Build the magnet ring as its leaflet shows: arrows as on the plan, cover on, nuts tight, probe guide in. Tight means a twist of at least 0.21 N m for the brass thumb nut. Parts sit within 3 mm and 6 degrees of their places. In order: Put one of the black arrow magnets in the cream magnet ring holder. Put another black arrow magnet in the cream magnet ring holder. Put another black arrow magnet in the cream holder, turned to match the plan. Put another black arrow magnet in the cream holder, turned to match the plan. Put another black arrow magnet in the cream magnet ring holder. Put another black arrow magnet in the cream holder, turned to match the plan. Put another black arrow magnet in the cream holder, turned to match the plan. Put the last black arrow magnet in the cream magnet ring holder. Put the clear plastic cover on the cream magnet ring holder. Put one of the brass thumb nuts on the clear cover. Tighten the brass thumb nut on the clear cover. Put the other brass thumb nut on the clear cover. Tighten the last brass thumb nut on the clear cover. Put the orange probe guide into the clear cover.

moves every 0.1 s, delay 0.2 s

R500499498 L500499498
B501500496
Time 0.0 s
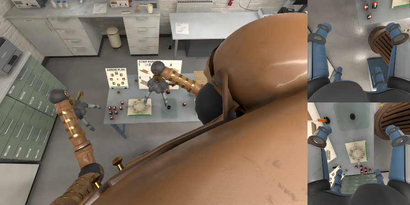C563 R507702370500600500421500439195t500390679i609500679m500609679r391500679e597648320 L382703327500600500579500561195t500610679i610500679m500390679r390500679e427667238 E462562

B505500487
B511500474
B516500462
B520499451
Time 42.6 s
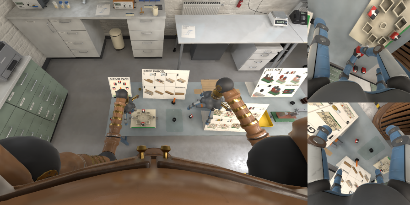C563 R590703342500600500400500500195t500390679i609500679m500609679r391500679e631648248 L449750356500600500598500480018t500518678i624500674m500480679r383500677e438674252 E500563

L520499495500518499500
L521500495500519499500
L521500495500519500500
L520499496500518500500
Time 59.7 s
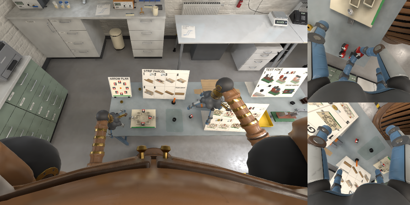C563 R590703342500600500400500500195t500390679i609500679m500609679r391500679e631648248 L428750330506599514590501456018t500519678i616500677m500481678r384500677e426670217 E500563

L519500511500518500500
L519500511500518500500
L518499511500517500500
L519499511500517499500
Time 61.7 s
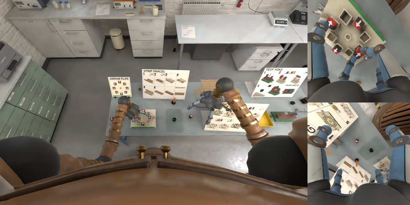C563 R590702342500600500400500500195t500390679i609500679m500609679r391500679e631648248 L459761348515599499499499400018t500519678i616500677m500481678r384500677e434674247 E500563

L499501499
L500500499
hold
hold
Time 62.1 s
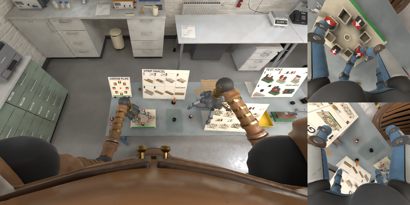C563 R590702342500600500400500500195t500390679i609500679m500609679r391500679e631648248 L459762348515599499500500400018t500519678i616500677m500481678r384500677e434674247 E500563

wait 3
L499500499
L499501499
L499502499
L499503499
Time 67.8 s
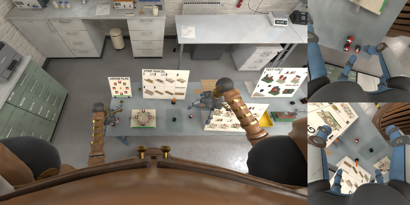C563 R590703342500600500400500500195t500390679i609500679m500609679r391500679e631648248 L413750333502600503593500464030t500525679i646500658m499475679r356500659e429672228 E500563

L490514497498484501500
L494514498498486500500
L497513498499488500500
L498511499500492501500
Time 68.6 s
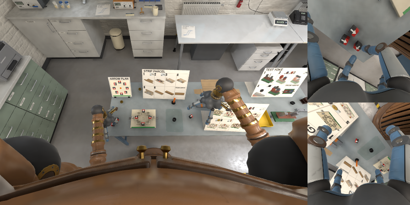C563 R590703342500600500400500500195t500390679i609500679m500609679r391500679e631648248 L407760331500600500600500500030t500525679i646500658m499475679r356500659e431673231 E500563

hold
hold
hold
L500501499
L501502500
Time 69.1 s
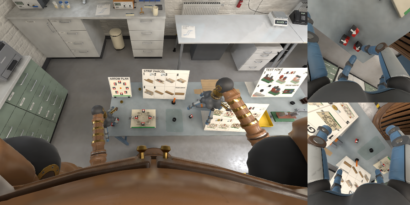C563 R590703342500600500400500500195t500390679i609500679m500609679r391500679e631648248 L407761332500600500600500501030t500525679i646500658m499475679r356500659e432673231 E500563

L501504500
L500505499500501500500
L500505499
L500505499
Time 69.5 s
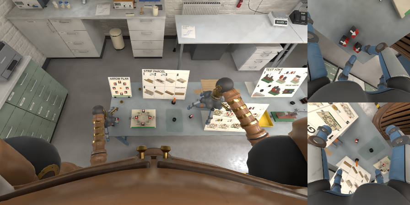C563 R590703342500600500400500500195t500390679i609500679m500609679r391500679e631648248 L407763332500600500600500500030t500525679i646500658m499475679r356500659e432673232 E500563

L500505499
L499505499
L499505499
L499505499
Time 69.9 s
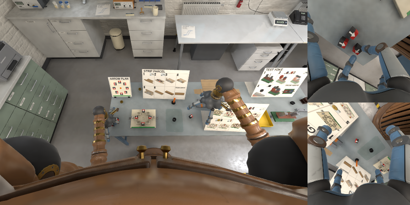C563 R590703342500600500400500500195t500390679i609500679m500609679r391500679e631648248 L407765332500600500600500500030t500525679i646500658m499475679r356500659e432673232 E500563

L499506499e497500501
L499505499
L500504499
hold
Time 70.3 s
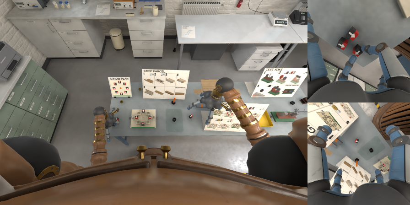C563 R590703342500600500400500500195t500390679i609500679m500609679r391500679e631648248 L407768332500600500600500500030t500525679i646500658m499475679r356500659e431673233 E500563

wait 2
Lt500496500m501504500r498500498
Lt500495500
Lt500495500m500504500
Lt500495500m500505500
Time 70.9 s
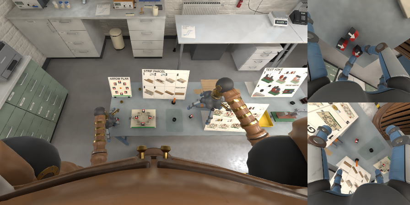C563 R590703342500600500400500500195t500390679i609500679m500609679r391500679e631648248 L407768332500600500600500500029t500524679i646500658m500476679r356500659e431673233 E500563

Lt500497498m500505497
Lt500486491i497500503m500521487r501500500
Lt500476484i493500506m500534476r504500503
Lt500472481i493500506m500538471r507500506
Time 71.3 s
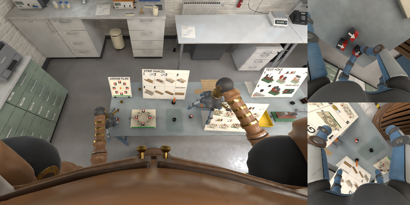C563 R590703342500600500400500500195t500390679i609500679m500609679r391500679e631648248 L407768332500600500600500500022t500520679i646500658m500479679r357500660e431673233 E500563

Li492500506m500539471r506500504
Li492500506r505500503
Li492500506r504500503
Li492500505r508500505
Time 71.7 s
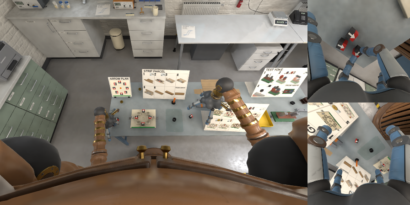C563 R590703342500600500400500500195t500390679i609500679m500609679r391500679e631648248 L407768332500600500600500500018t500518678i638500664m500481678r366500667e431673233 E500563

Li492500505r507500504
L499499499i494500504r503500502
L499497499i493500504r503500502
L499493499
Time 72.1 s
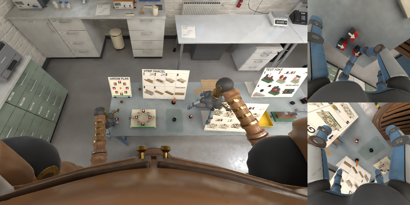C563 R590703342500600500400500500195t500390679i609500679m500609679r391500679e631648248 L407768332500600500600500500018t500518678i627500672m500481678r375500673e431673233 E500563

L499489499i498500501r501500500
L499485499i498500501
L500480499i498500501r501500500
L501475500r503500502
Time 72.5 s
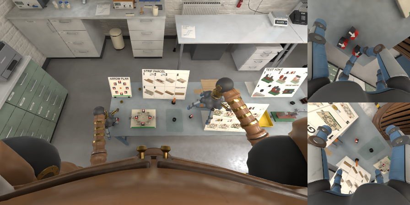C563 R590703342500600500400500500195t500390679i609500679m500609679r391500679e631648248 L407766332500600500600500500018t500518678i622500675m500481678r377500674e431673232 E500563

L504472502r505500502
L511474505
L523481510
L532489515i499500500r503500501
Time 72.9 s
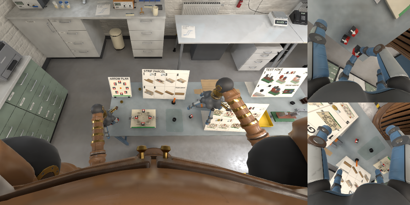C563 R590703342500600500400500500195t500390679i609500679m500609679r391500679e631648248 L409753333500600500600500500018t500518678i620500676m500481678r380500676e431673231 E500563

L535495516
L535498516i498500500
L535499515i497500501
L535499515
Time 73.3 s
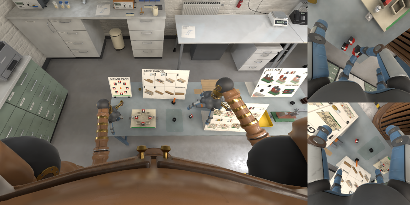C563 R590703342500600500400500500195t500390679i609500679m500609679r391500679e631648248 L423749339499600500600501500018t500518678i619500676m500481677r383500676e433674236 E500563

L535500515
L535499515
L534499515
L534499516
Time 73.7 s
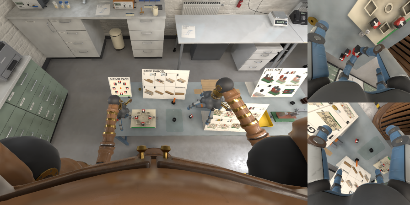C563 R590703342500600500400500500195t500390679i609500679m500609679r391500679e631648248 L437750345499600500600501500018t500518678i616500677m500481677r384500677e434674241 E500563

L534500516
L533502515
L530506514
L524511510
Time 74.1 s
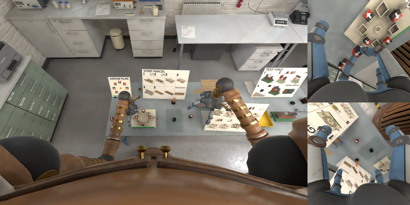C563 R590703342500600500400500500195t500390679i609500679m500609679r391500679e631648248 L455750354499600500600501500018t500518678i616500677m500481677r384500677e439674252 E500563

L514516506
L506518502
L501516500
L499513498
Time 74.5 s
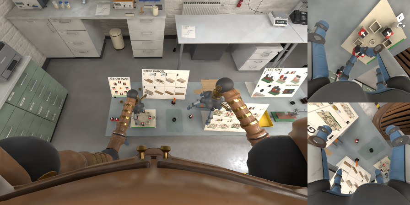C563 R590703342500600500400500500195t500390679i609500679m500609679r391500679e631648247 L463755358499600499600501500018t500518678i616500677m500481677r384500677e441674256 E500563

L499508498
L499504499
hold
hold
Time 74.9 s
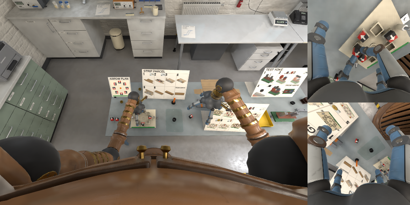C563 R590703342500600500400500500195t500390679i609500679m500609679r391500679e631648247 L464761358500600500600500500018t500518678i616500677m500481677r384500677e441674257 E500563

hold
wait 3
L499500499
L499501499500499500500
L499502499
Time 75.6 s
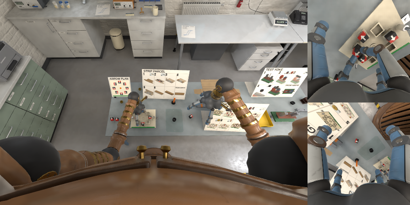C563 R590703342500600500400500500195t500390679i609500679m500609679r391500679e631648248 L464762358500600500600500500018t500518678i616500677m500481677r384500677e441674257 E500563

L499503499
L499503499
L499503499
L499503499
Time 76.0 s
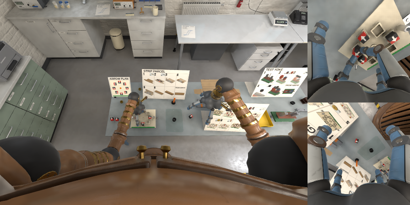C563 R590703342500600500400500500195t500390679i609500679m500609679r391500679e631648248 L464763358500600500600500501018t500518678i616500677m500481677r384500677e441674258 E500563

L499502499
L499501499
hold
L499500499
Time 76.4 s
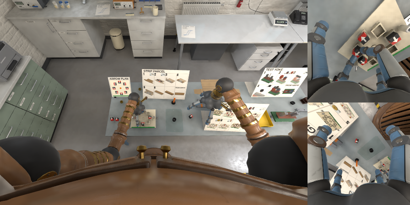C563 R590703342500600500400500500195t500390679i609500679m500609679r391500679e631648247 L464765358500600500600500501018t500518678i616500677m500481677r384500677e441674258 E500563

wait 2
Lt500477485m500534476
Lt500490495m500515492
Lt500501500m500500501
Lt500501500m500499500
Lt500501499m500499499
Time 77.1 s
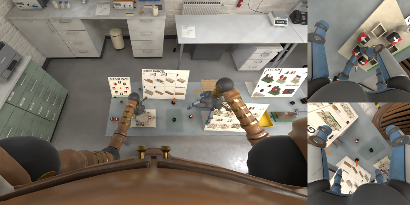C563 R590703342500600500400500500195t500390679i609500679m500609679r391500679e631648247 L464765358500600500600500501019t500519678i616500677m500481678r384500677e441674258 E500563

Lm500499499
Lt500500499m500500499
hold
hold
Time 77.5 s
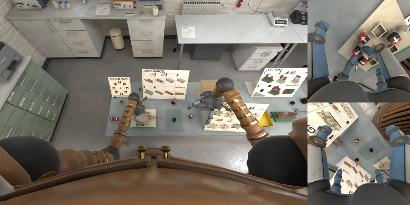C563 R590703342500600500400500500195t500390679i609500679m500609679r391500679e631648247 L464765358500600500600500501024t500521678i616500677m500478678r384500677e441674258 E500563

hold
L499498499
L499496499
L499493499
L499489499t500501500i508500496r492500496
L499485499500501500500t500502501i519500490m500499501r481500490
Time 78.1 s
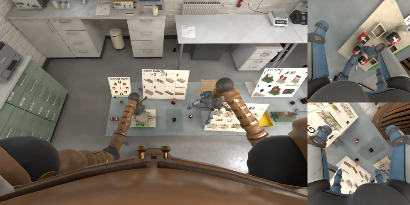C563 R590703342500600500400500500195t500390679i609500679m500609679r391500679e631648248 L464764358500600500600500501024t500521677i616500677m500478678r384500677e441674258 E500563

L498482499500502500500i520500488m500498501r480500488
L494479498500504500500t500502501i516500489r484500489
L489478497500507500500i510500492r488500491
L480481495500511500500i509500493r491500493
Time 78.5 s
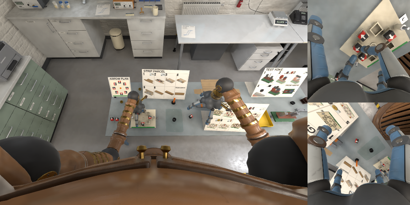C563 R590703342500600500400500500195t500390679i609500679m500609679r391500679e631648248 L464758358500600500600500499026t500523678i633500668m500477678r367500668e441674257 E500563

L472487494500515500500t500501500i506500495m500499500
L468494492499517500500r498500498
L466498492499517500500
L465499493500518500500r499500499
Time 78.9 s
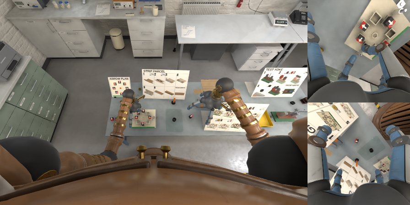C563 R590703342500600500400500500195t500390679i609500679m500609679r391500679e631648248 L456750357500600501598500482028t500524679i645500659m500476679r355500658e439674253 E500563

L465500493500518500500t500501500m500498500r497500497
L465500492500517501500
L465500492500517501500
L465500492500518500500
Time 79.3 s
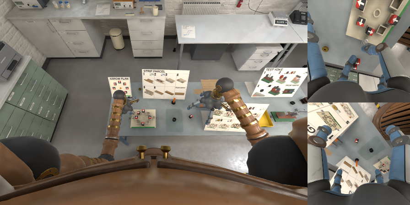C563 R590703342500600500400500500195t500390679i609500679m500609679r391500679e631648248 L441749354500600500590500456030t500525678i646500658m500475678r356500660e437674249 E500563

L465500492500518500500
L466500492500518501500
L466501493500518501500
L467502493500517500500
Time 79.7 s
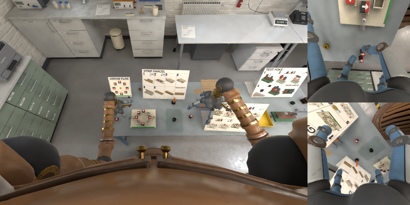C563 R590703342500600500400500500195t500390679i609500679m500609679r391500679e631648248 L426749350500600500574500432032t500526678i646500658m500474679r356500660e435674246 E500563

L468503493500517500500
L473508493500518501500
L479514495500517501500
L486517497500515501500
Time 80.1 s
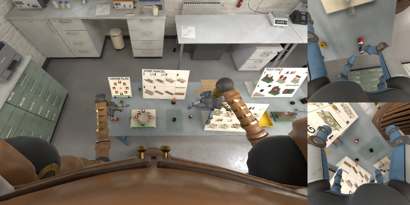C563 R590703342500600500400500500195t500390679i609500679m500609679r391500679e631648248 L411750348501600500552500415032t500526678i646500658m500474679r356500660e435674246 E500563

L492517498500513500500
L496515498500510500500
L499511499500507501500
L500507499501503501500
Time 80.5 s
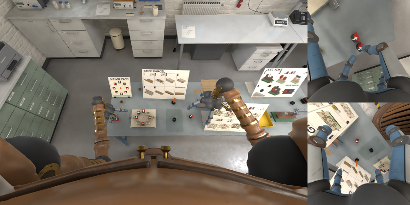C563 R590703342500600500400500500195t500390679i609500679m500609679r391500679e631648248 L405758346500600500530500405032t500526678i646500658m500474679r356500660e435674247 E500563

L499504499
hold
hold
hold
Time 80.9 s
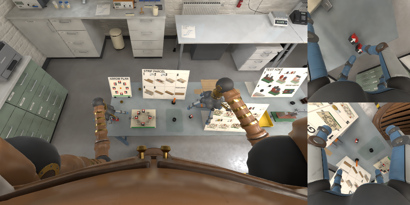C563 R590703342500600500400500500195t500390679i609500679m500609679r391500679e631648248 L405761346500600500524500403032t500526678i646500658m500474679r356500660e434674247 E500563

L500501499
L499503498
L499504498
L499504498
L499505498
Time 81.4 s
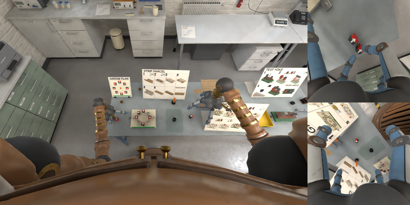C563 R590703342500600500400500500195t500390679i609500679m500609679r391500679e631648248 L405762346500600500524500403032t500526678i646500658m500474679r356500660e435674247 E500563

L498505498
L499505499
L499505499
L499505499
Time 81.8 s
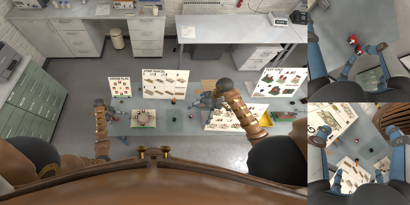C563 R590703342500600500400500500195t500390679i609500679m500609679r391500679e631648248 L404765345500600500524500403032t500526678i646500658m500474679r356500660e435674248 E500563

L499505499
L500505499
L500505499
L499504500
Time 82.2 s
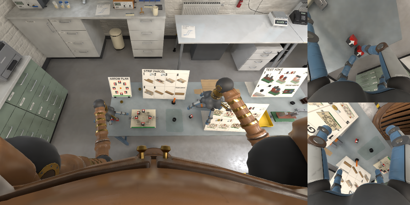C563 R590703342500600500400500500195t500390679i609500679m500609679r391500679e631648248 L404767345500600500524500403032t500526678i646500658m500474679r356500660e435674248 E500563

L499502500
hold
hold
Lt500497500m500503500r498500498
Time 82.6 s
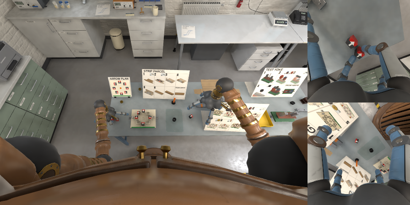C563 R590703342500600500400500500195t500390679i609500679m500609679r391500679e631648248 L404769346500600500524500403032t500526678i646500658m500474679r356500660e435674249 E500563

Lt500492500m500508500
Lt500498499m500504498
Lt500488494i497500503m500519490r500500499
Lt500493497i499500501m500510495r497500498
Lt500482491i496500503m500523488r500500499
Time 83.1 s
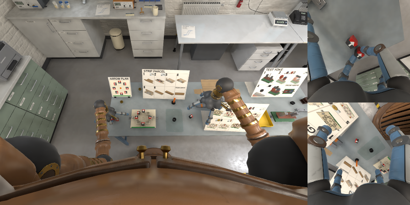C563 R590703342500600500400500500195t500390679i609500679m500609679r391500679e631648248 L404769346500600500524500403023t500521678i646500658m500479678r358500661e435674249 E500563

Lt500473483i494500505m500536475r502500502
Lt500472481i492500506m500539471r506500505
Li492500506r506500505
Li492500506r507500505
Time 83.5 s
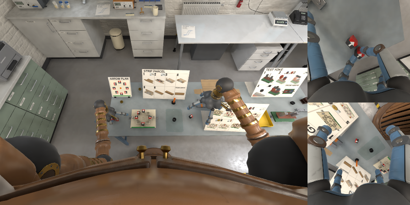C563 R590703342500600500400500500195t500390679i609500679m500609679r391500679e631648248 L404769346500600500524500403019t500519678i641500662m500481677r361500664e435674249 E500563

Li492500505
Li492500505r504500503
Li492500505r504500503
Li492500505r503500502
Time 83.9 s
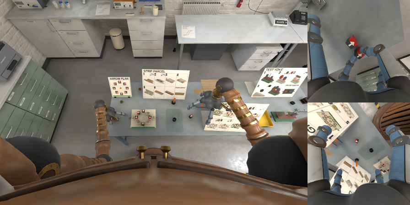C563 R590703342500600500400500500195t500390679i609500679m500609679r391500679e631648248 L404769346500600500524500403018t500518677i630500670m500481677r369500670e435674249 E500563

L499498499i493500504r501500500
L499496499
L499493499r501500500
L499490499r505500503
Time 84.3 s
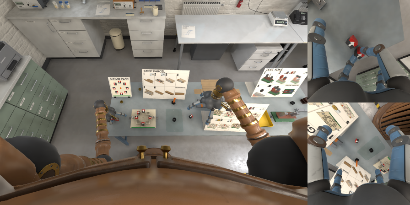C563 R590703342500600500400500500195t500390679i609500679m500609679r391500679e631648248 L404769346500600500524500403018t500518677i622500675m500481677r373500672e435674249 E500563

L500487499i499500500r507500504
L500484499
L499481500500498499500i498500500m500538472
L500479499500496499500i497500501r502500501
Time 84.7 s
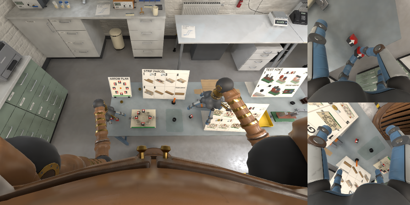C563 R590703342500600500400500500195t500390679i609500679m500609679r391500679e631648248 L404764346500600501524501403018t500518677i619500676m500481677r377500674e435674247 E500563

L504476498499492500500
L509476497499489500500e496500495
L518482497500486500500
L526490496500484500500
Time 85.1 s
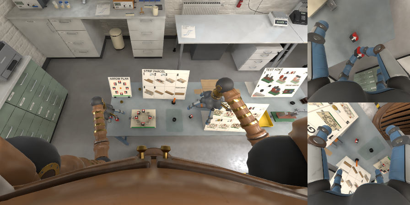C563 R590703342500600500400500500195t500390679i609500679m500609679r391500679e631648248 L405755346500600500531500405018t500518677i616500677m500481677r380500675e434674246 E500563

L530495495500482500500
L532498495500482499500
L531499496500483499500
L531500495500483499500
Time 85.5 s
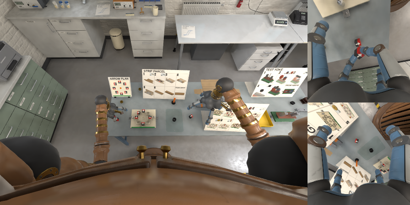C563 R590702342500600500400500500195t500390679i609500679m500609679r391500679e631648248 L418750344499600501556501417018t500518677i616500677m500481677r380500676e433674240 E500563

L531500495500483499500
L530499495499483500500
L530499495499482500500
L530499495500482499500
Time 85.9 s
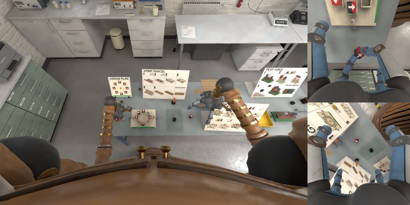C563 R590703342500600500400500500195t500390679i609500679m500609679r391500679e631648248 L432750342500600500576500435018t500518677i616500677m500481677r380500676e433674238 E500563

L531499495501483499500
L531499495500483499500
L530499495500483499500
L530500495500483500500
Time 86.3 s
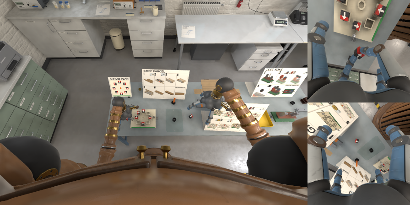C563 R590703342500600500400500500195t500390679i609500679m500609679r391500679e631648248 L444749341499600500590501456018t500518677i616500677m500481677r380500676e434674237 E500563

L528503495500483500500
L524507496500484499500
L518512497500486499500
L511516498500489499500
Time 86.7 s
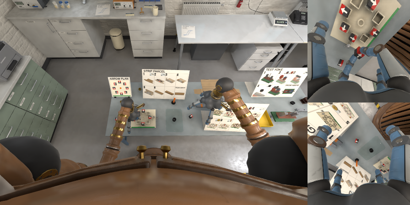C563 R590703342500600500400500500195t500390679i609500679m500609679r391500679e631648248 L458750339499600500598501482018t500518677i616500677m500481677r380500676e435674238 E500563

L505517499500493499500
L502515498500497499500
L500511498
L499508499501500500500
